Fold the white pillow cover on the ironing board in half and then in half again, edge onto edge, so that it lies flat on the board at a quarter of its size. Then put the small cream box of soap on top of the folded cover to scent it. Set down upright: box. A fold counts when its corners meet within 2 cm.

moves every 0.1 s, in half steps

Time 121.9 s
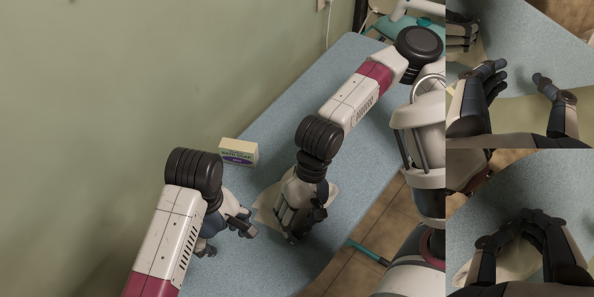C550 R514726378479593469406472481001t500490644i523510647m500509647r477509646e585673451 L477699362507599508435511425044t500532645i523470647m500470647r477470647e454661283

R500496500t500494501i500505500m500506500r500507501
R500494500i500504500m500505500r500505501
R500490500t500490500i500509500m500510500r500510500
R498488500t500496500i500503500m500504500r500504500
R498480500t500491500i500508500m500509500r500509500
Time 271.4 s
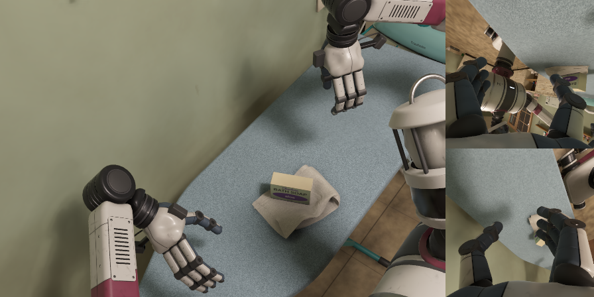C550 R543685437499600498533499406060t500460645i523537647m500538647r477538647e616656451 L472704357568570480507521598110t500565645i523437647m500437647r477437647e451679292

R508520449479490505500
R511524436474486504500
R512530427470486505500
R512532421466484506500e515538513
R514534419466484506500
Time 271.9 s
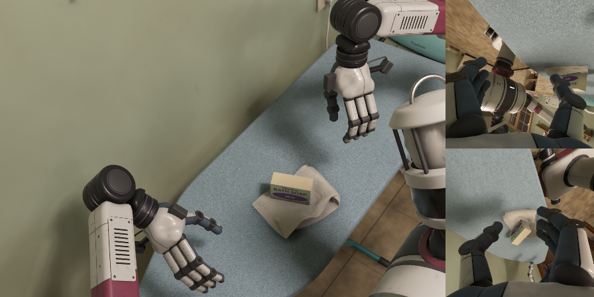C550 R545692419496597475544479413060t500460645i523537647m500538647r477538647e620662453 L472704356568570480507521598110t500565645i523437647m500437647r477437647e451679292

R512536421466484506500
R507542424473488506500
R502548432479490505500
R497552443
R494550458494498501500
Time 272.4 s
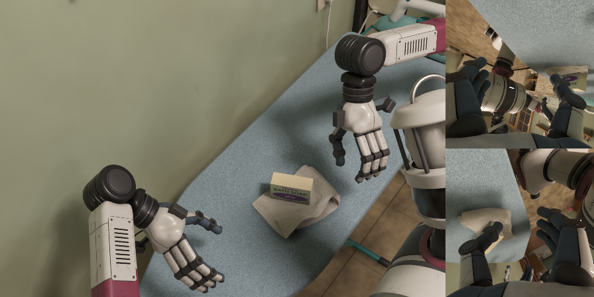C550 R547703400496589455554464424060t500460645i523537647m500538647r477538647e621669455 L472704357568570480507521598110t500565645i523437647m500437647r477437647e451679292

R493540471
R495528481
R498516490
hold
hold
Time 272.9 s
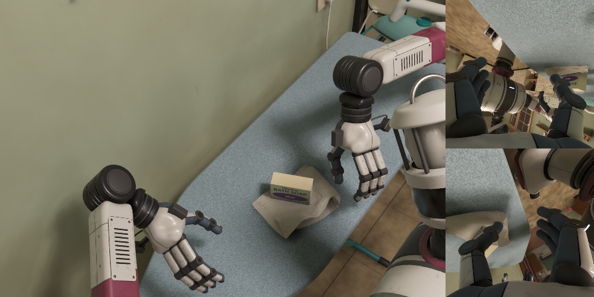C550 R546710395496589454554464424060t500460645i523537647m500538647r477538647e619671456 L472704357568570480507521598110t500565645i523437647m500437647r477437647e451678292

hold
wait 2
R491510488
R482522477
R482530477
R490528486
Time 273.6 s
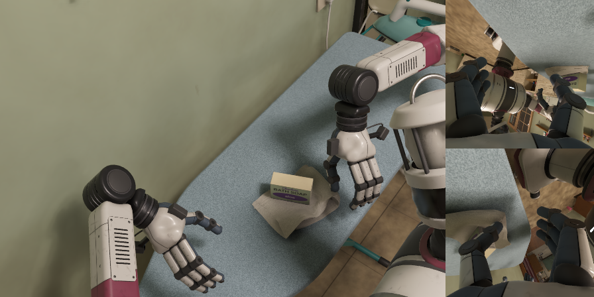C550 R543714392496589454554463424060t500460645i523537647m500538647r477538647e615671456 L472704357568570480507521598110t500565645i523437647m500437647r477437647e451679292

R499526494
R500524500
R501518506
R500512510
R497508515e505512503
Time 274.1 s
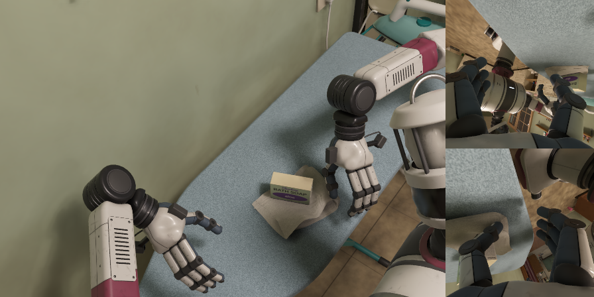C550 R543719392496589454554464424059t500461645i523537647m500538647r477538647e615673457 L472704357568570480507521598110t500565645i523437647m500437647r477437647e451678292

R493504522e500512502
R487502530
R481500533
R478500536
R478500538
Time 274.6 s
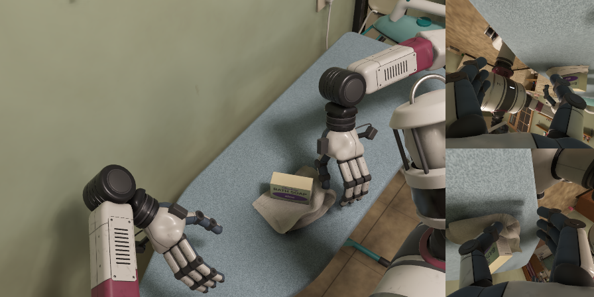C550 R540720399496589454554463424059t500461645i523537647m500538647r477538647e615675457 L472704356568570480507521598110t500565645i523437647m500437647r477437647e451679292

R478500536
R481496531
R486488528
R493476524t500499500
R509460520
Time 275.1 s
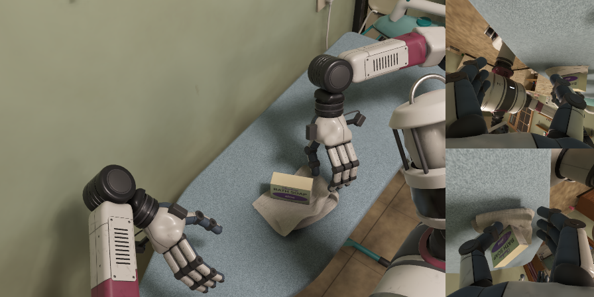C550 R535717408496589454554463424059t500461645i523537647m500538647r477538647e613675457 L472704357568570480507521598110t500565645i523437647m500437647r477437647e451679292

R521448518
R530448513
R531458509e526494498
R521476503
hold
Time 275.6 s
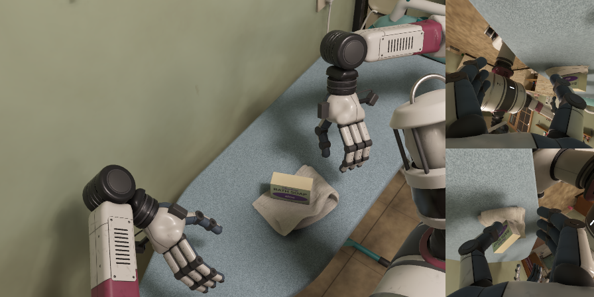C550 R541706411495589454554464424060t500460645i523537647m500538647r477538647e619672456 L472704356568570480507521598110t500565645i523437647m500437647r477437647e451679292

hold
hold
R510488508
R521476518
R530466530
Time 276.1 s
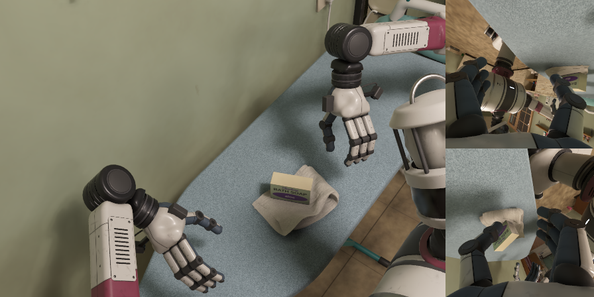C550 R544702414496589454554464424060t500460645i523537647m500538647r477538647e622671456 L472704357568570480507521598110t500565645i523437647m500437647r477437647e451679292

R536460539
R542456546
R545460553
R547466559
R546472563
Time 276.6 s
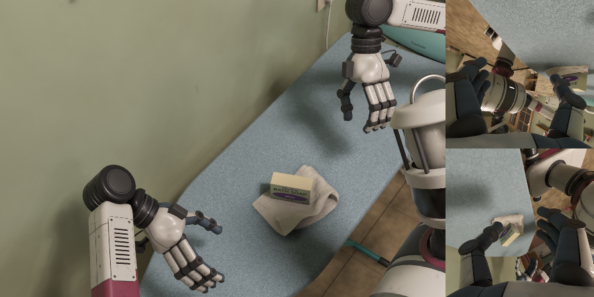C550 R555693426495589454554464424060t500460645i523537647m500538647r477538647e631670454 L472704356568570480507521598110t500565645i523437647m500437647r477437647e451679292

R541476558
R532480548
R523486536
R517490527
R510496514
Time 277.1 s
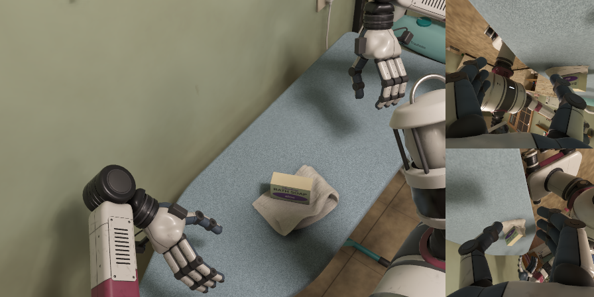C550 R563688438495589454554464424060t500460645i523537647m500538647r477538647e636671453 L472704357568570480507521598110t500565645i523437647m500437647r477437647e451679292

hold
R500500500
hold
hold
hold
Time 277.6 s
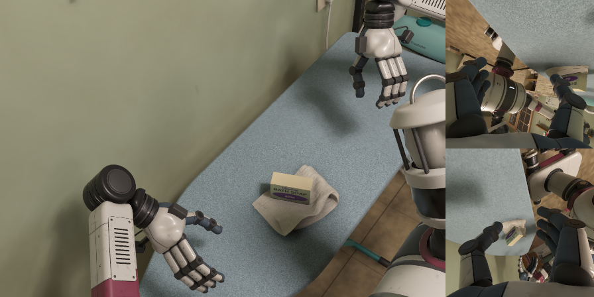C550 R563688438496589454554464424060t500460645i523537647m500538647r477538647e636671453 L472704357568570480507521598110t500565645i523437647m500437647r477437647e451679292

hold
hold
hold
hold
hold
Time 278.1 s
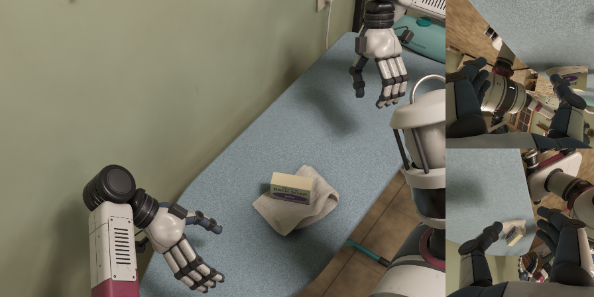C550 R563688438496589454554464424060t500460645i523537647m500538647r477538647e636671453 L472704357568570480507521598110t500565645i523437647m500437647r477437647e451679292

done
